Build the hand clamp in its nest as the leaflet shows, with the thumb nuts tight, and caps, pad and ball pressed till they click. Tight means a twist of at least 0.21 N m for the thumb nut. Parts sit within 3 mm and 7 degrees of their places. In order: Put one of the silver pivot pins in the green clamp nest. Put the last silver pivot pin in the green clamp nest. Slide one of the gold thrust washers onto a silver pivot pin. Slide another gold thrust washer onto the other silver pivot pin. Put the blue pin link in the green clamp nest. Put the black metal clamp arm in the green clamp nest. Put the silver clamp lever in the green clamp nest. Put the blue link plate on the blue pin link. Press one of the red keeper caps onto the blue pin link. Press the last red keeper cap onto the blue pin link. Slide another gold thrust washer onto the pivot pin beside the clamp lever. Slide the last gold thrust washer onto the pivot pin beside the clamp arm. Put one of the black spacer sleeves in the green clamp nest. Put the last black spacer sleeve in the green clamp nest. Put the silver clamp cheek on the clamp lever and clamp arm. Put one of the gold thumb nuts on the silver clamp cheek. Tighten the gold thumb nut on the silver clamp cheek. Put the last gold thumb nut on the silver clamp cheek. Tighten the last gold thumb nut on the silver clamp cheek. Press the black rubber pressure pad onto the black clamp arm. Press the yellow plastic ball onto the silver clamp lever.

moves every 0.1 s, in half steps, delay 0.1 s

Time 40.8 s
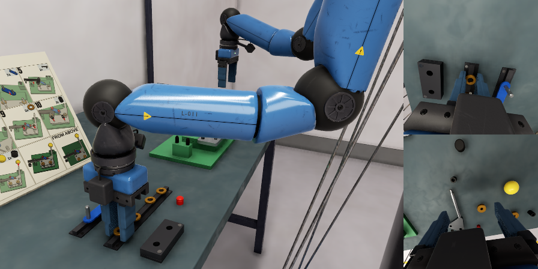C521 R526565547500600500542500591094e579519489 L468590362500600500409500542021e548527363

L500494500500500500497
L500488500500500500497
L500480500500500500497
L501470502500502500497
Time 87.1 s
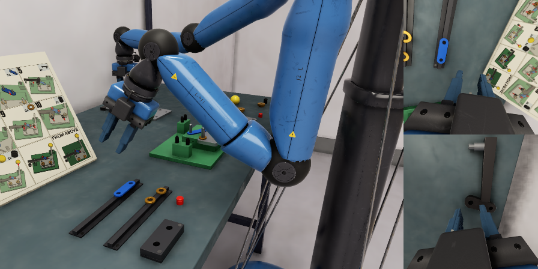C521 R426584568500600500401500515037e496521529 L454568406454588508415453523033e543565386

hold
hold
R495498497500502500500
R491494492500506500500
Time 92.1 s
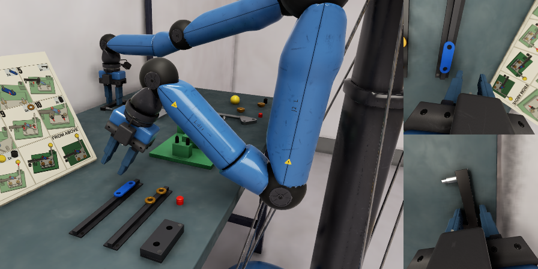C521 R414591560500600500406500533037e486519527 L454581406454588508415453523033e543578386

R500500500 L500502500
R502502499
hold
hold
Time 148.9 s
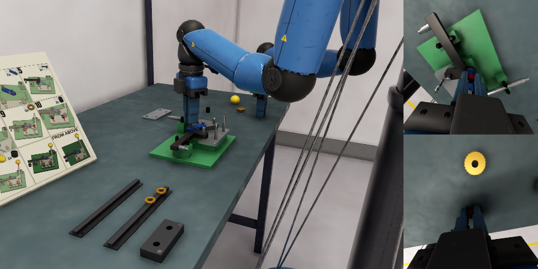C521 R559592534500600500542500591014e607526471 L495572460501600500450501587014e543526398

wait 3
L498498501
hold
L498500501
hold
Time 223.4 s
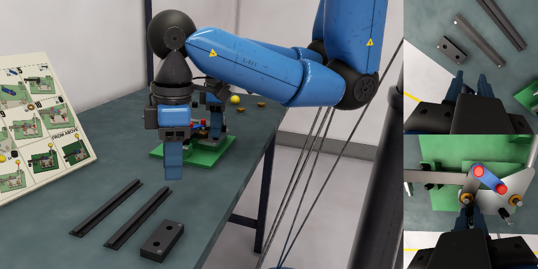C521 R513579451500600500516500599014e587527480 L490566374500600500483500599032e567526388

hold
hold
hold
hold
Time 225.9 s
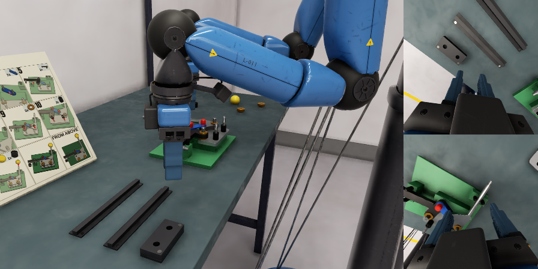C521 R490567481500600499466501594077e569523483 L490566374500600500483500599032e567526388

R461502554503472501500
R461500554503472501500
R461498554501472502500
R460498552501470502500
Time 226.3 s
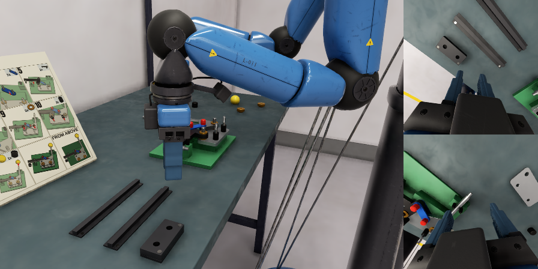C521 R481567493500600500446500584077e561520486 L490566374500600500483500599032e567526388

R460500552500470500500
R460502552500472500500
R459512551501472502500
R461520550501472502500
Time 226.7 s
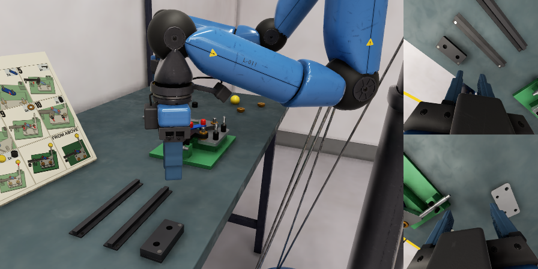C521 R472568505500600500429500570077e552515491 L490566374500600500483500599032e567526388

R466524546500474500500
R471524543500474500500
R473524539501476502500
R475522535501480502500
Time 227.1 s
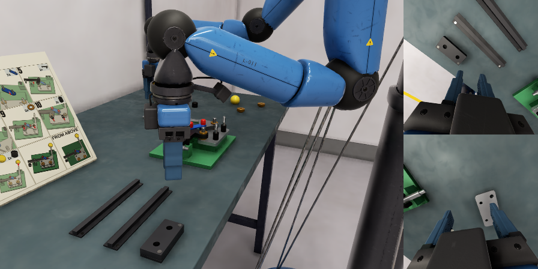C521 R464573515501600499416501554077e543508496 L490566374500600500483500599032e567526388

R479518530501482502500
R481514526501486502500
R484512520501492502500
R487510516
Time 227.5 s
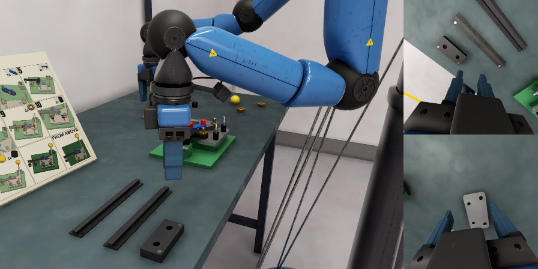C521 R460578521500600500410500543077e536501500 L490566374500600500483500599032e567526388

R492508510
R494504506
hold
hold
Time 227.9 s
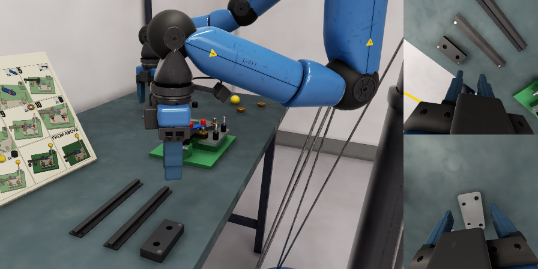C521 R458579523500600500410500543077e532497502 L490566374500600500483500599032e567526388

hold
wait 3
R500502500 L500502500
hold
R500502500e500506500 L502504499e500506500
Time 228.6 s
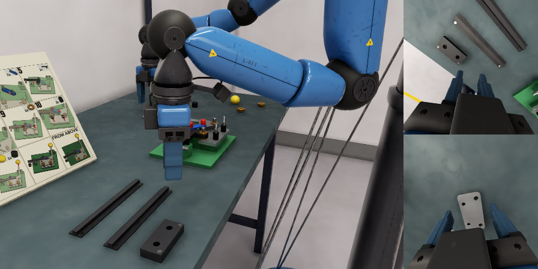C521 R458579523500600500410500543077e532497502 L490566374500600500483500599032e567526388

R500504500e500508500 L502504499e500508500
R503506501e500508500 L500504500e500508500
R500506500e500506500 L500506500e500506500
R500506500e498506501 L500508500e500508500
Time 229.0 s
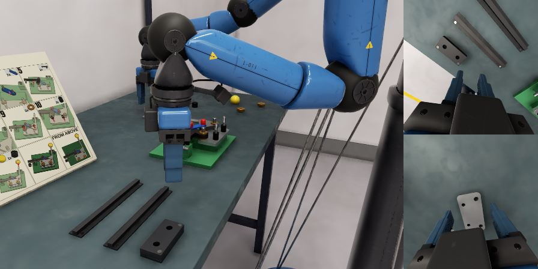C521 R458580523500600500410500543077e532498502 L490567374500600500483500599032e567528388

R500506500e498508501 L500508500e500508500
R500508500e500508500 L500506500e500510500
R502508499e500510500 L500508500e500510500
R500508500e500510500 L500508500e500510500
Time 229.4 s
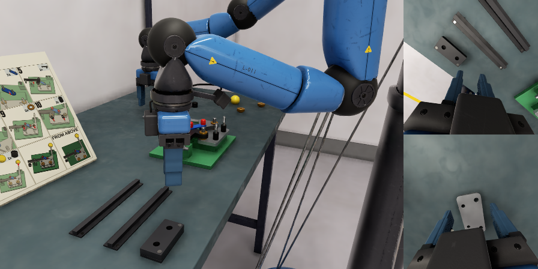C521 R458582523500600500410500543077e532500502 L490569374500600500483500599032e567529388

R500508500e498508501 L500508500e500510500
R500508500e498508501 L500508500e500510500
R500510500e500510500 L500510500e500510500
R502510499e500512500 L500510500e500512500
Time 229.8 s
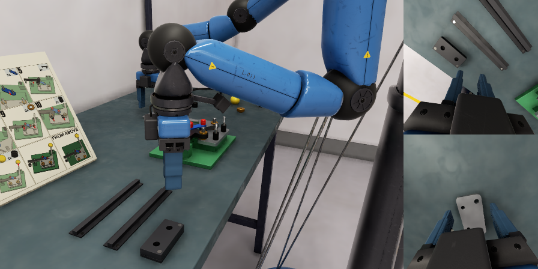C521 R458584523500600500410500543077e532502502 L490571374500600500483500599032e567531388

R502510499e500510500 L500510500e500512500
R500510500e498510501 L502510499e500510500
R500508500e498510501 L502510499e500512500
R500508500e500510500 L500508500e500510500
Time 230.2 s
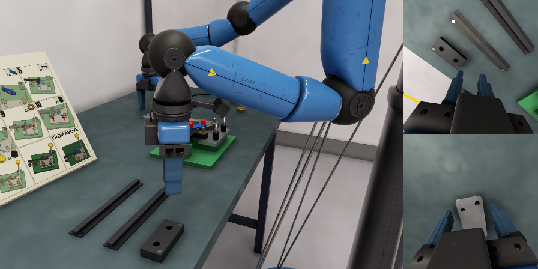C521 R458587523500600500410500543077e532504502 L490574374500600500483500599032e567534388

R500510500e500510500 L500508500e500510500
R500510500e498508501 L500508500e500510500
R500508500e498508501 L500508500e500510500
R500506500e500508500 L500508500e500508500
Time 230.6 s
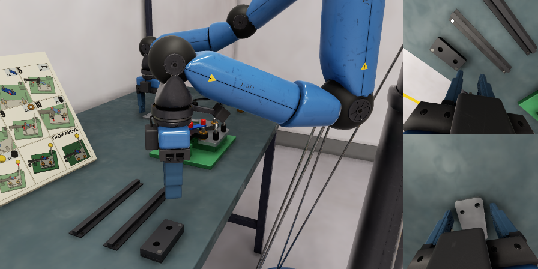C521 R458589523500600500410500543077e532506502 L490576374500600500483500599032e567536388

R502506499e500508500 L500508500e500508500
R503508501e500508500 L500508500e500508500
R500506500e498506501 L500506500e500508500
R500504500e498506501 L501504502e500506500
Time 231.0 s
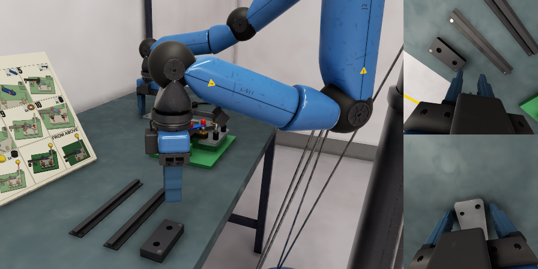C521 R458590523500600500410500543077e532508502 L490578374500600500483500599032e567538388

R500504500e500504500 L500504500e500506500
Re500504500 L502504499e500504500
R500502500 Le500504500
R500502500 L500502500
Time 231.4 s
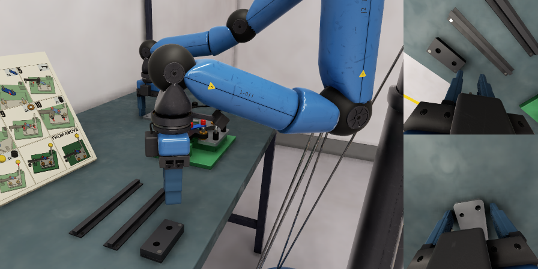C521 R458591523500600500410500543077e532509502 L490579374500600500483500599032e567539388

L500502500
R500500500
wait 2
R502500499500500500460
R502500499500500500460
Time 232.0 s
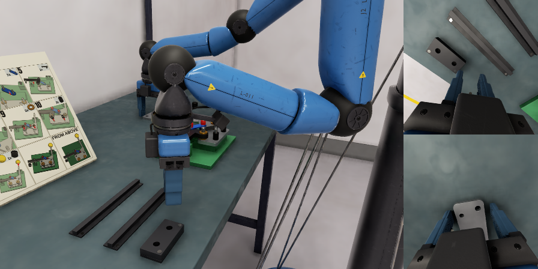C521 R458592523500600500410500543077e532510502 L490579374500600500483500599032e567539388

R500500500500500500460
hold
R500498500500500500460
R500498500500500500460
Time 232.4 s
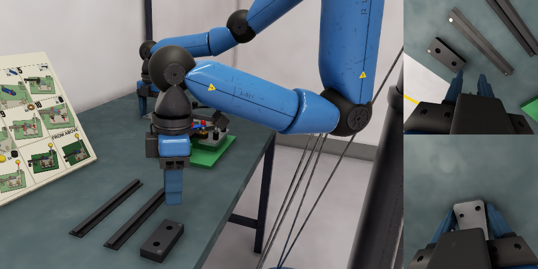C521 R458592523500600500410500543058e532510502 L490579374500600500483500599032e567539388

R500498500500500500490
R500498500500500500490
R500498500500500500490
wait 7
R502498499
hold
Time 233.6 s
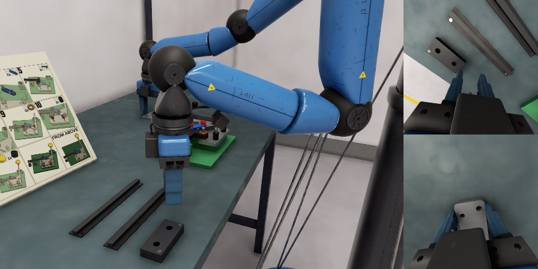C521 R458592523500600500410500543058e532510502 L490579374500600500483500599032e567539388

hold
hold
R500492500 L500494500
R500478500e500480500 L500480500e500482500
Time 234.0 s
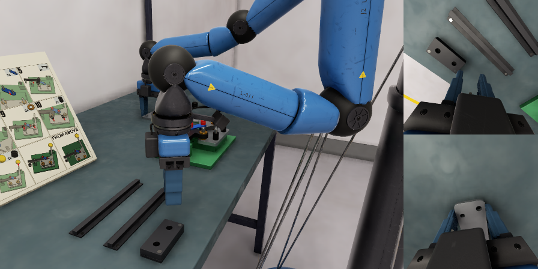C521 R458592523500600500410500543058e532510502 L490579374500600500483500599032e567539388

R500462500e498460501 L502464499e500462500
R500452500e500454500 L502456499e500456500
R503452501e502460499 L503456501e500458500
R503460501e500458500 L500460500e500458500
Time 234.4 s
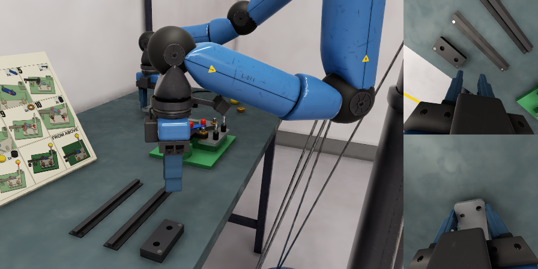C521 R458583523500600500410500543058e532504502 L490571374500600500483500599032e567533388

R502474499e496466501 L500474500e500468500
hold
hold
hold
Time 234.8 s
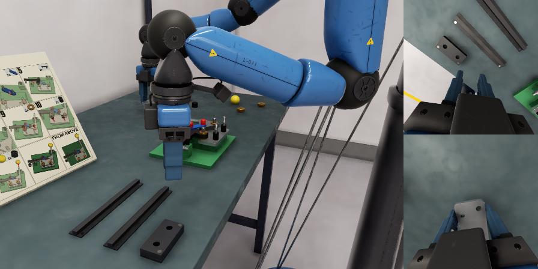C521 R458579523500600500410500543058e532497502 L490566374500600500483500599032e567526388

hold
hold
R502496499
R503494498
R507488493
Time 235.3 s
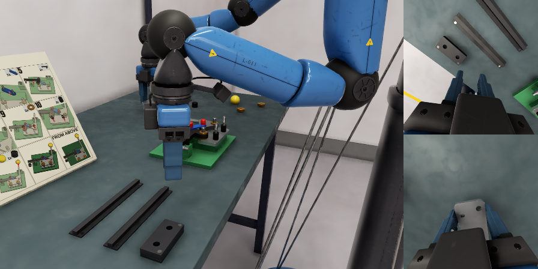C521 R458579523500600500410500543058e532498502 L490566374500600500483500599032e567526388

R508482487
R512478482
R515474478
R519470474
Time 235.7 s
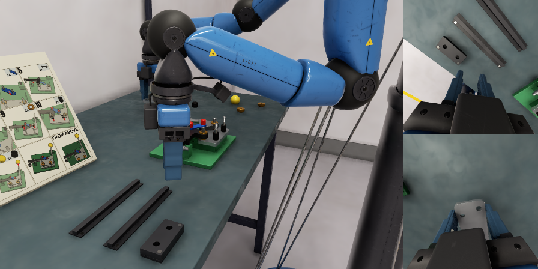C521 R460575520499600500410500543058e536502500 L490566374500600500483500599032e567526388

R522468469499498498500
R527470461
R531476456502498499500
R536488453
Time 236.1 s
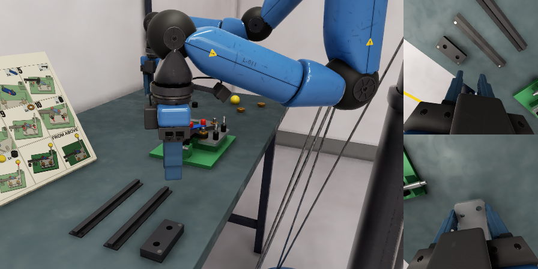C521 R465569513500600500409500542058e543508496 L490566374500600500483500599032e567526388

R540496448
R542500447
R542500447499498498500
R540498448
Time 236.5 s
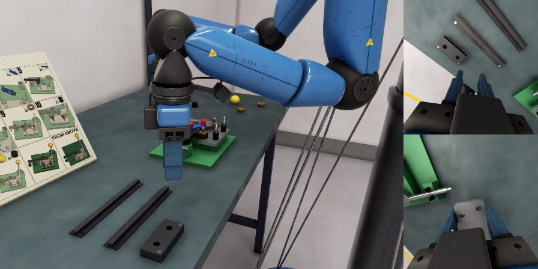C521 R473567502500600501409499542058e552515490 L490566374500600500483500599032e567526388

R541498449500498500500
R541500449
R538500449
R535500448499498498500
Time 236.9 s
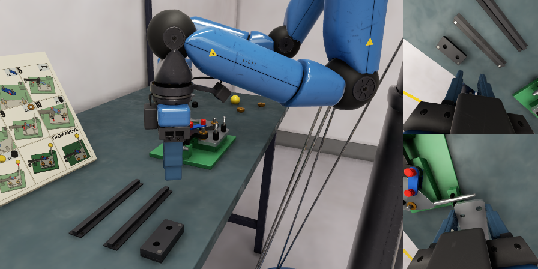C521 R482567491500600501409499541058e562520486 L490566374500600500483500599032e567526388

R534500447
R534500447
R536500445500498500500
R536500445
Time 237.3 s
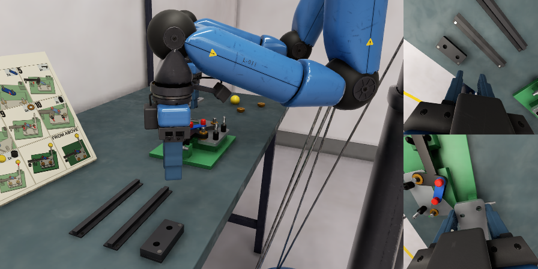C521 R490567479500600500408500540058e569523482 L490566374500600500483500599032e567526388

R537500447
R537500447
R535498448500498500500
R534496454
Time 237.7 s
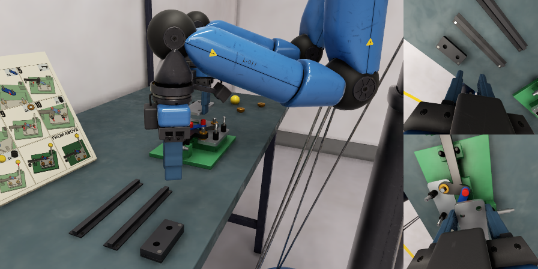C521 R498567467500600501408500539058e576525480 L490566374500600500483500599032e567526388

R532496458
R528498463
R522498469499498498500
R518500476
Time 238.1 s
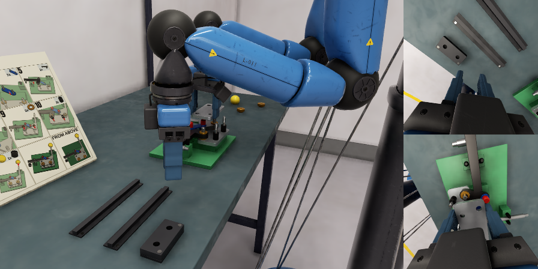C521 R505567458500600501408499538058e581526479 L490566374500600500483500599032e567526388

R516500480
R510498486
R505498492
R503498498
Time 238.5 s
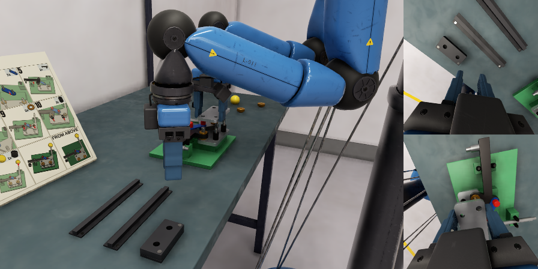C521 R509567453500600500407500537058e582526478 L490566374500600500483500599032e567526388

hold
R500500500
hold
hold
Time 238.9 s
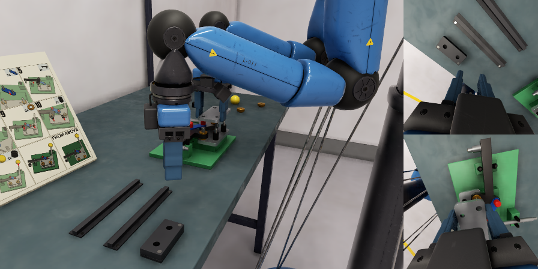C521 R509567453500600500407500537058e583526478 L490566374500600500483500599032e567526388

R500502500
R501504502
R503506501
R500506500
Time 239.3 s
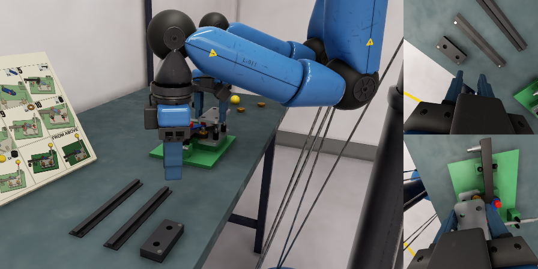C521 R509568453500600500407500537058e583526478 L490566374500600500483500599032e567526388

R500504500
hold
hold
hold
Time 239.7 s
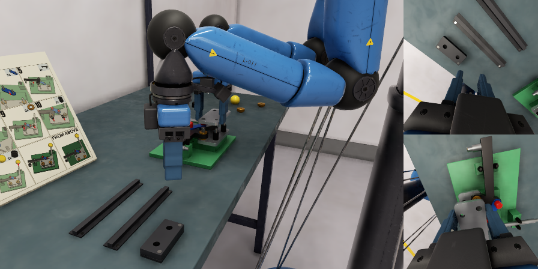C521 R509569453500600500407500538058e583526479 L490566374500600500483500599032e567526388

hold
R502502499
R502504499
R500506500
R500506500
R500504500
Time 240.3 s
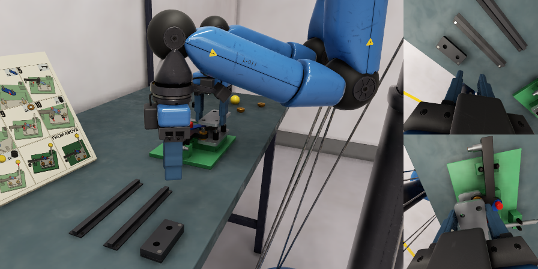C521 R509570453500600500407500537058e583526479 L490566374500600500483500599032e567526388

R501504502
R501506502
R500506500
R500504500
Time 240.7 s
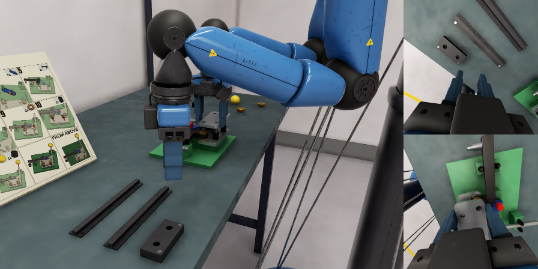C521 R509571453500600500407500537058e583526479 L490566374500600500483500599032e567526388

R500504500
R501506502
R499506503
R499506503
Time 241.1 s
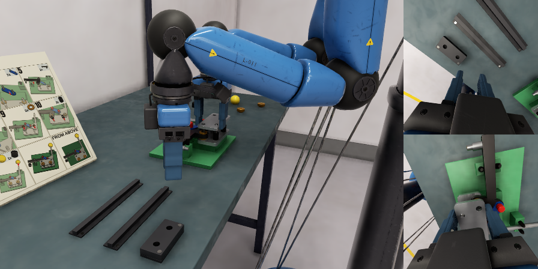C521 R509573453500600500407500537058e584526479 L490566374500600500483500599032e567526388

R501506502
R501508502
R501506502
R501508502
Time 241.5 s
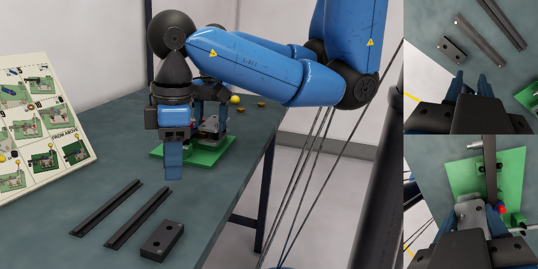C521 R509574453500600500407500538058e584526479 L490566374500600500483500599032e567526388

R501510502
R501498502
hold
hold
R501500502
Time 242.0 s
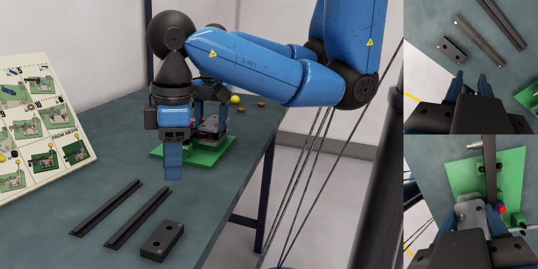C521 R509574453500600500407500538058e584526479 L490566374500600500483500599032e567526388

hold
hold
hold
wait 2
R501502502
